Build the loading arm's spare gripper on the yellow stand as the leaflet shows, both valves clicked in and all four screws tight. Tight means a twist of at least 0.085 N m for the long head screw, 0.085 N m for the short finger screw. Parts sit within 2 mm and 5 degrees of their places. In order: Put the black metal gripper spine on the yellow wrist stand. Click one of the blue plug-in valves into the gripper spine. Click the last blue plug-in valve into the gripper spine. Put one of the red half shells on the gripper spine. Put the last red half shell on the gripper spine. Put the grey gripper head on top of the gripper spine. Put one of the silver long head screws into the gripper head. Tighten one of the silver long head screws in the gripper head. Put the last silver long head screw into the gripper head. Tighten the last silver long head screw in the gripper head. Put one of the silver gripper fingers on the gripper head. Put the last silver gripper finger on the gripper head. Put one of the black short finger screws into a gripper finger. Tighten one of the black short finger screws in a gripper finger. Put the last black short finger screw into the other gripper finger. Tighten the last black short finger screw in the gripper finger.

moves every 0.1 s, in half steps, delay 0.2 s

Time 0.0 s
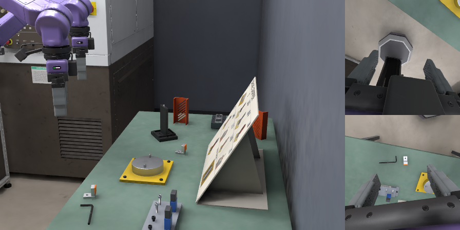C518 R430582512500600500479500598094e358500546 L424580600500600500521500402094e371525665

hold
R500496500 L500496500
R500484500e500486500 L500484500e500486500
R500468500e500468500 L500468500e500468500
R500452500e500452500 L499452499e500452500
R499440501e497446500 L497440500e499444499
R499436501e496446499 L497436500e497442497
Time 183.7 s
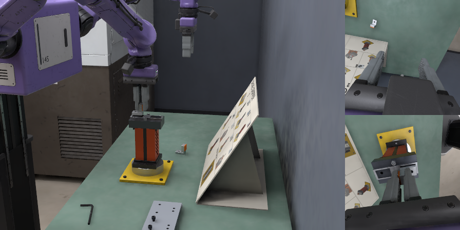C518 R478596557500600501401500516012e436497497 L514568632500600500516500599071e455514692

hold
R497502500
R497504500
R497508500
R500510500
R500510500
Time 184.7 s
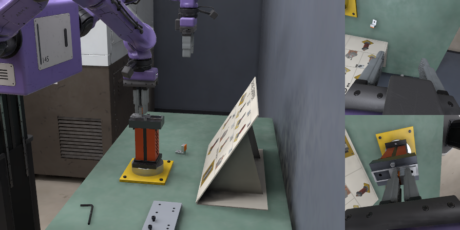C518 R477598557500600501401500516012e437498498 L514568632500600500516500599071e455514692

R500502500500500500510
R500502500500500500507
hold
hold
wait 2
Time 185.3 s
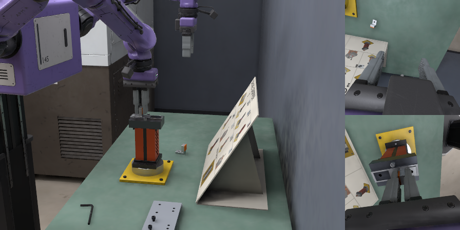C518 R477599557500600501401500516019e437498498 L514568632500600500516500599071e455514692

hold
hold
R499472499e487482496 L498518482500500500466
R500442494e474470490 L495538461
R503414473e458460472 L493566439500504500500
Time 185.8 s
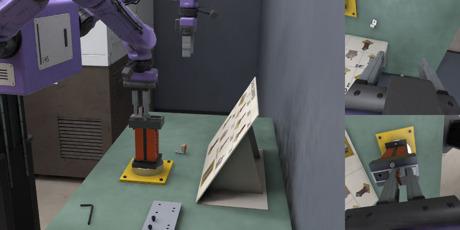C518 R477599557500600501401500516019e437498498 L514568632500600500516500599066e455514692

R506408443e447464454 L491584427500506500500
R510416412e439470436 L490596418500508500500
R513432388e437480429 L489604417500510500500
R515450373 L489608417499512499500
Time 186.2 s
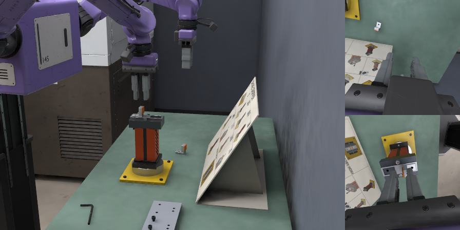C518 R478585551501600501401501516019e431493494 L513579622499600500518500598037e460514688

R515462368 L489610420499512499500
R515470365 L491612424499512499500
R515474365 L491612430499512499500
R515478362 L493616434499512499500
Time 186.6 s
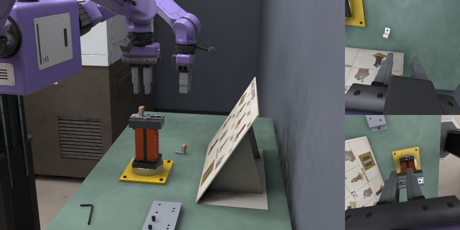C518 R480575530501600502401500516019e420490481 L511598608499600501524499597037e470516678

R515480362 L491616441499510499500
R516484360496500502500 L493610454499508499500
R517484362 L497600468
R516486363 L498582482
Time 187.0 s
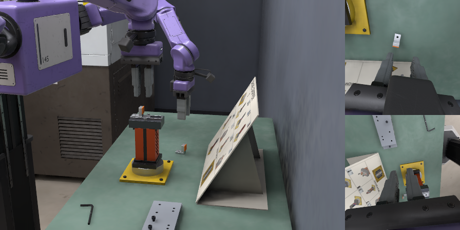C518 R483571506501600502401500515019e411492471 L510618597499600501531499595037e479523666

R515486365 L500562492499502499500
R512490373 L500536497
R511492386
R510494409 L500504500499500499500
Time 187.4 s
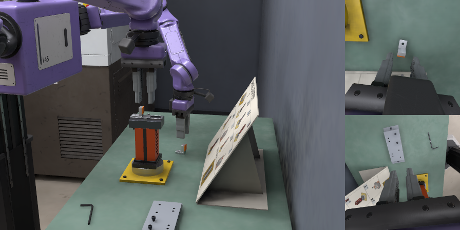C518 R486569483500600501401500515019e406495466 L510632593499600501532499595037e483531659

R508494432
R504496460
R502498483
hold
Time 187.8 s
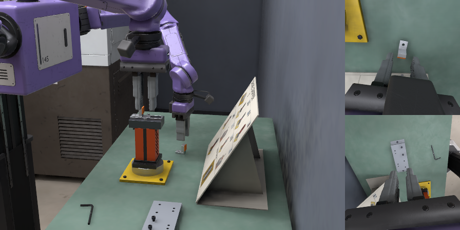C518 R487568468500600501401500515019e405497464 L510633593500600500533500595037e483532659

hold
L501514499
L503530497500502500500
L503544497
L503548500
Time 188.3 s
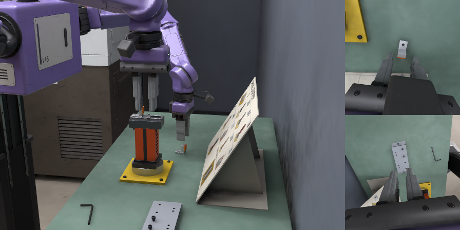C518 R487567466500600500401500516019e405498464 L510633593500600500533500595037e483532659

L500542500
L500534500
hold
L500508500
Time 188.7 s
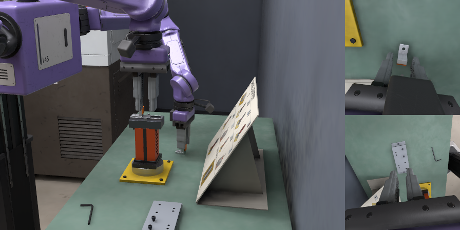C518 R487568466500600500401500516019e405498464 L510641593500600500533500594037e484537656

L500502500
hold
hold
L500500500500500500462
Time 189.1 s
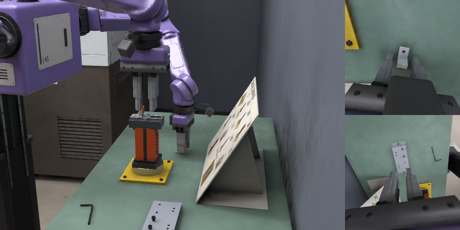C518 R487567466500600500401500516019e405498464 L510644593500600500533500594037e484538655

hold
hold
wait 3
L500472500
L499442499500506500500
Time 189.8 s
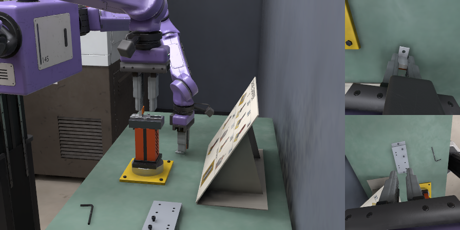C518 R487567467500600500401500516019e405498464 L510644593500600500533500594019e484538655

L495410493500526500500
L488396486500548500500
L485402478500568500500
L482416475501578501500
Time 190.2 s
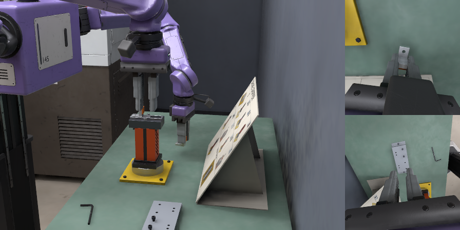C518 R488568467500600500401500516019e405498464 L510633592500600500541500591019e484533657

L482432473501584501500
L482440473500584503500
L482448473499586501500
L482452473499586501500
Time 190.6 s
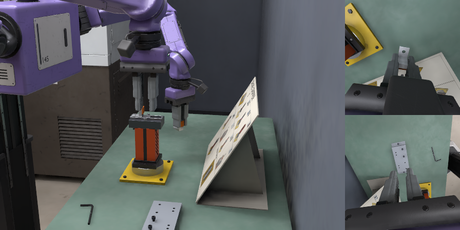C518 R487568466500600500401500516019e405498464 L507619588500600500578500563019e482524658

L482456473500586500500
L483458474500584500500
L483460474500584500500
L482460473500584500500
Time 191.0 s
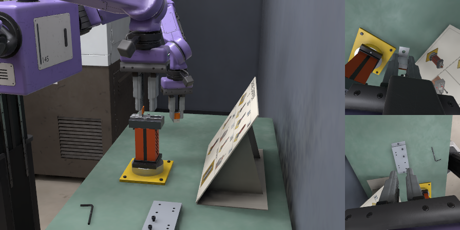C518 R487567467500600500401500516019e405498464 L503610583500600500599500516019e482519656

L480460471500586500500
L480462471500586500500
L480462471500586500500
L479464470500584500500
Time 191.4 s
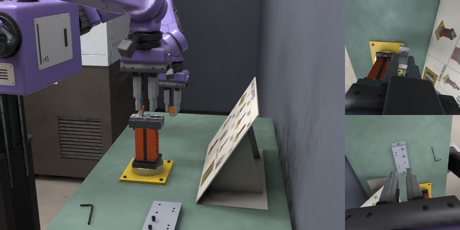C518 R487567467500600500401500516019e405498464 L500604578500600500594500465019e481515653

L479462467500584500500
L477462466500584500500
L475462462499584501500
L473460459499586501500
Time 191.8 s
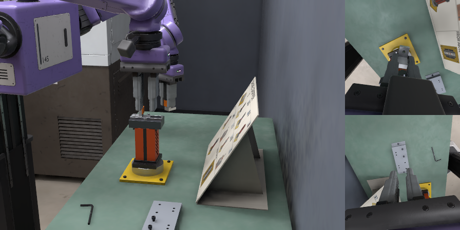C518 R487567466500600500401500516019e405498464 L497597573500600500564500423019e480511650

L468460452500586500500
L463462445500584500500
L459480441500572500500
L459502441500556500500
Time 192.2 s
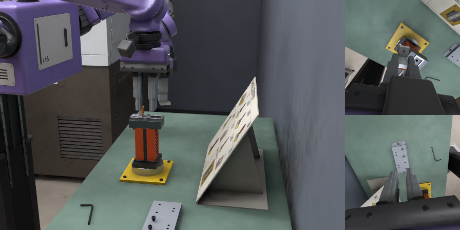C518 R487567467500600500401500516019e405498464 L492590566500600500518500402019e480508645

L470526456500536500500
L486538477
L497530494
L500516500
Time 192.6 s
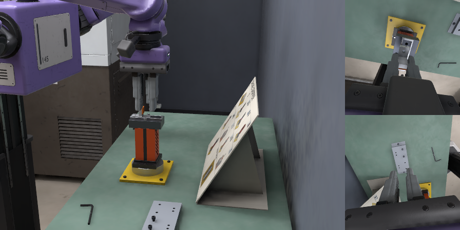C518 R487568466500600500401500516019e405498464 L485591556500600501486501401019e480507636

hold
hold
L500500500
hold
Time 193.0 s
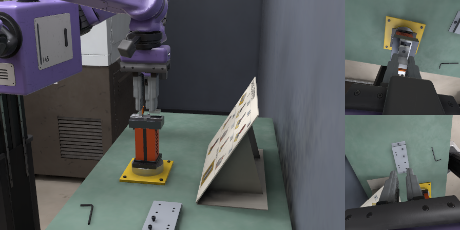C518 R488567467500600500401500516019e405498464 L485594556500600500485500401019e481509634

L501504499500502500500
L503508497
L503510497
L501510499
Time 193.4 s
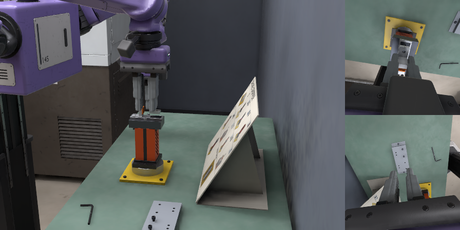C518 R487568466500600500401500516019e405498464 L485594556500600500484500401019e481509634

hold
L500504500
hold
hold
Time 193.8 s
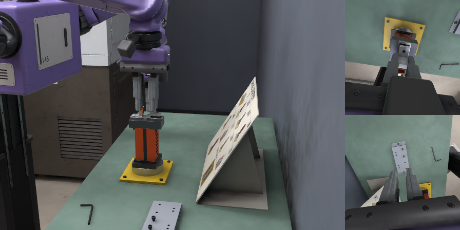C518 R487568466500600500401500516019e405498464 L486596555500600500484500401019e481510634

hold
L499502499500502500500
L497504500
L497508500
L499510501
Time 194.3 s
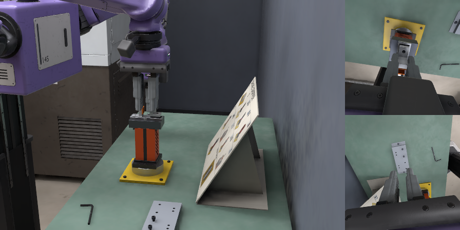C518 R487567466500600500401500516019e405498464 L486596555500600500483500401019e481510633

L500510500
L500510500
hold
hold
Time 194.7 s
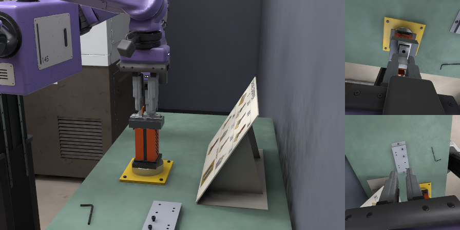C518 R487567467500600500401500516019e405498464 L485597555500600500483500401019e481511633

hold
L500500500
L500490500
L500488500
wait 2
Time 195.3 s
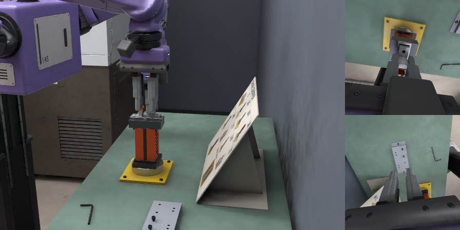C518 R487568466500600500401500516019e405498464 L485597555500600500483500401019e481511633

hold
hold
L503500500
hold
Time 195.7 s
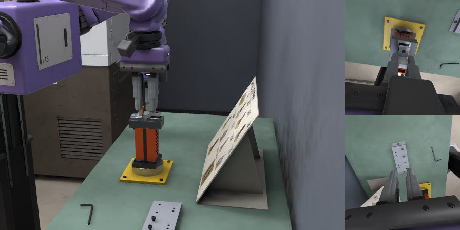C518 R487567467500600500401500516019e405498464 L485596555500600500483500401019e481510633

L501502501
hold
hold
hold
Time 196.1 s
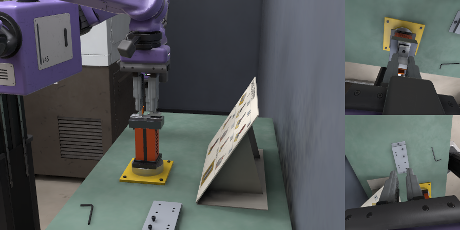C518 R487567466500600500401500516019e405498464 L486596555500600500483500401019e481510633

L500502500
L499504499
L499508499
L500510500
L500510500
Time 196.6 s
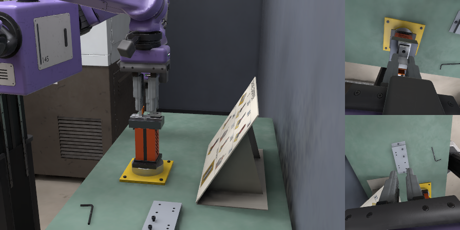C518 R487567466500600500401500516019e405498464 L486596555500600500483500401019e481511633

L500508500
L500506500
hold
hold
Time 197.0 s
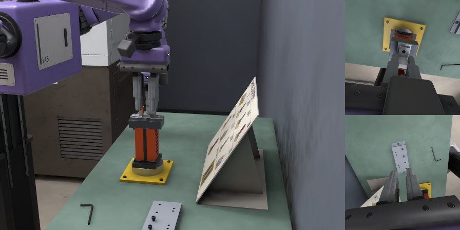C518 R487567467500600500401500516019e405498464 L486598555500600500483500401019e482511633

hold
L500500500500500500510
L500500500500500500509
hold
hold
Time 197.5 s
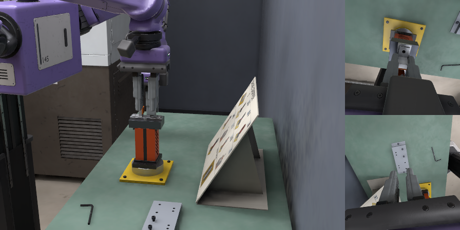C518 R487567466500600500401500516019e405498464 L486598555500600500483500401024e482512633

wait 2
R500526508500498500503 L499476501
R502554518500496500500 L500450503
R501590528500488500500e521522495 L507420520500496500500
R502610534500480500500 L515410540500492500500
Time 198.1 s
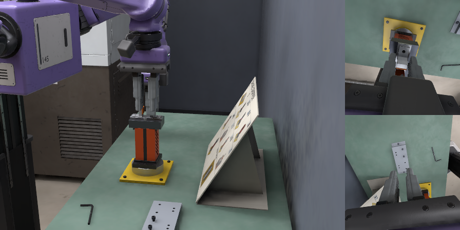C518 R488568467500600500401500515020e405498463 L486598555500600500483500401028e481511633

R502626537500468500500 L525414571500486500500
R502632540500462500500 L533428592499480501500
R503634535500456497500 L539446609499472501500
R502634534500456497500 L541458616501466501500
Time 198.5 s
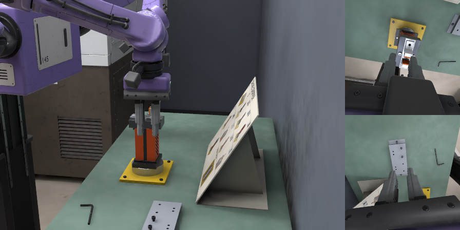C518 R488586472499600500400499505022e410503463 L488583561501600500487500401028e478505641

R502634531501458499500 L541468618501462501500
R503632527501462499500 L541472618501460501500
R501624520501470499500 L543478620501458501500
R499610516500480497500 L544482621503458500500
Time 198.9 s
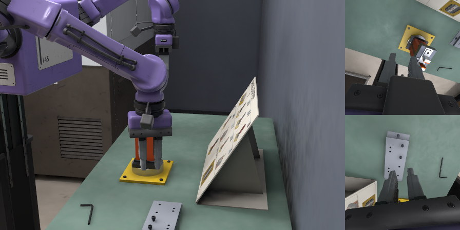C518 R488609478499600500402499479022e418512462 L495575580500600499505499400028e473502660

R500586508499488499500 L543484623503460500500
R500564506 L541484621503462500500
R501538501 L541486621501466501500
L543488617501470501500
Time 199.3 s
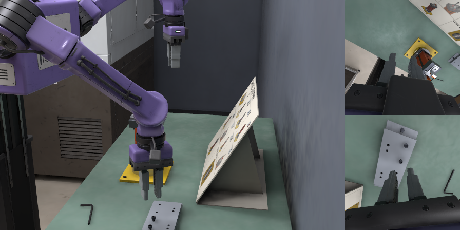C518 R488629481499600500406500465022e425522464 L502571601500600499530499404028e466505676

L539490609501478501500
L536492595503484500500
L526494575
L520496556
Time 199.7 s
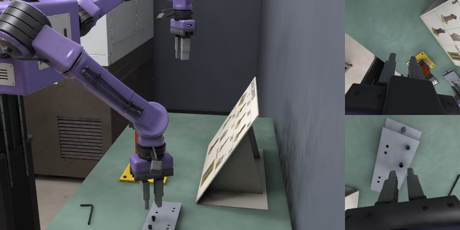C518 R489634481500600500407500464022e427525464 L510569621500600499547499412028e458509688

R499500499 L512498535503498500500
hold
hold
hold
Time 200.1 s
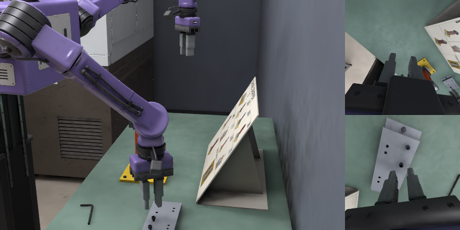C518 R489634481500600500407500464022e427525464 L514568632500600499550499413028e454512692

hold
R501510501
R501520501501500499500
R501528501
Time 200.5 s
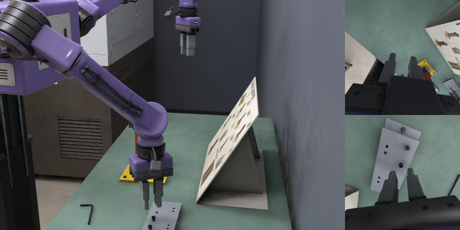C518 R488634481500600500407500464022e426525464 L514568633500600500550500414028e454512692

R501530501
R500528500
R500520500
R500512500
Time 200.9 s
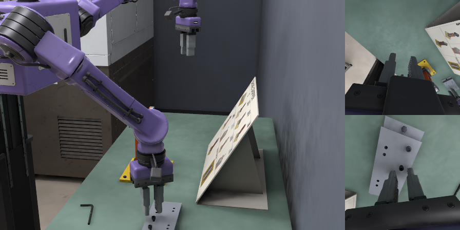C518 R489639481500600500407500464022e428528465 L514568633500600500550500414028e454512692

hold
hold
hold
R500500500500500500478
hold
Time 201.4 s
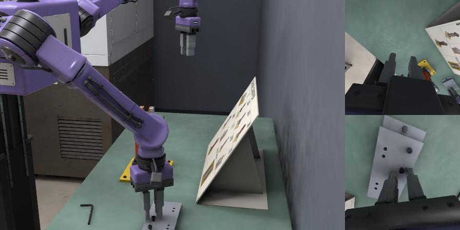C518 R489641481500600500407500464022e428530465 L514568633500600500550500414028e454512692

hold
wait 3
R499474501
R499446504500498500500
R495414517500492500500e481442497
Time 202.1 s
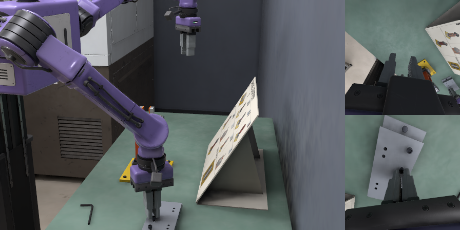C518 R489641481500600500407500464008e428530465 L514568633500600500550500414028e454512692

R489400536500484500500
R484396559500472503500
R480398576500460503500
R479406589500446503500
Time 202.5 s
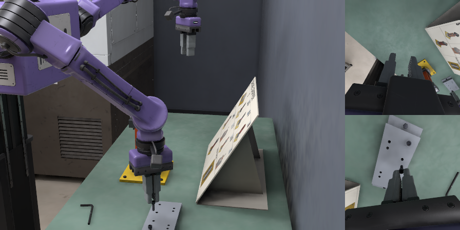C518 R488629484501600500408501460008e425521464 L514568632500600500550500414028e454512692

R476412595500436500500
R475418599500428500500
R474422603500422500500
R473428605500420503500
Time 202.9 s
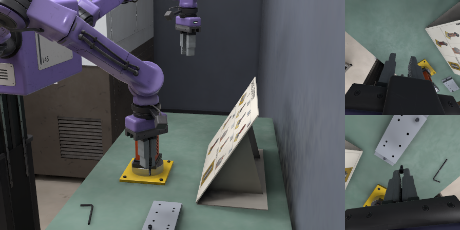C518 R485612498500600500423500436008e422511466 L514568633500600500550500414028e454512692

R473432605500418503500
R474434606501420501500
R474436609500422500500
R471440612500426500500
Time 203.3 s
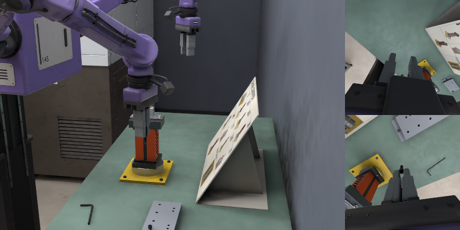C518 R480599516500600500461500408008e422503471 L514568633500600500550500414028e454512692

R470446616500430500500
R470454619501440501500e524472557
R472466617501452501500
R475496602501466501500
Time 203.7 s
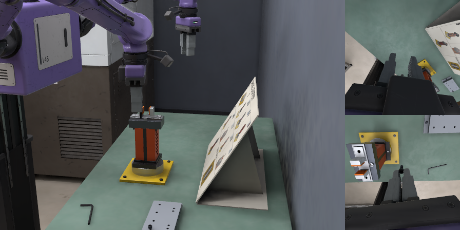C518 R476588535500600499506499400008e425498479 L514568632500600500550500414028e454512692

R480524582503478500500
R488542549
R494546522
R499532504
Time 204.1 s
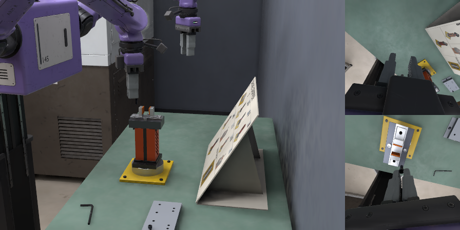C518 R471586554500600499530499405008e431495489 L514568633500600500550500414028e454512692

R499518499
hold
hold
hold
